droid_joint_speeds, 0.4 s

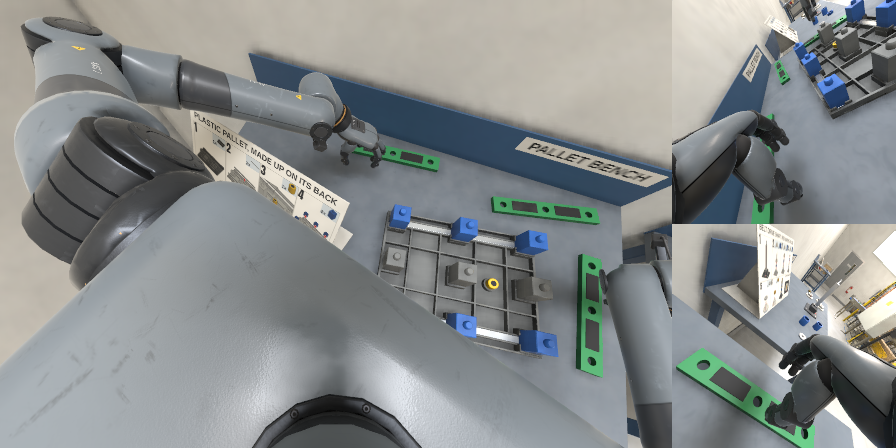R joints 5 50 -21 100 11 -91 99, 506 -462 103, 0 0 -100, 27 -96 0, 57, tips 17 10 124, 27 83 125, 6 83 124, -13 40 67. L joints 25 80 -57 121 70 -30 -7, 475 228 104, 0 0 -100, -60 80 0, 57, tips 16 -10 124, 27 -83 125, 6 -84 125, -13 -40 66. Torso joints 778. Base. Head 36 68. Camera 96 33 687, 30 22 -93, 59 -81 0

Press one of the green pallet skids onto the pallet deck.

[0.00, -0.04, -0.04, -0.07, -0.04, 0.07, 0.03, 0.33, 0.000, -0.010, 0.000, -0.001, 0.010, 0.000, 0.000, 0.010, 0.000, 0.000, 0.000, 0.000, 0.00, 0.00, 0.00, 0.00, 0.00, 0.00, 0.00, 0.41, 0.000, 0.000, 0.000, 0.000, 0.000, 0.000, 0.000, 0.000, 0.000, 0.000, 0.000, 0.000, 0.000, 0.000, 0.000, 0.000, 0.00, 0.00]
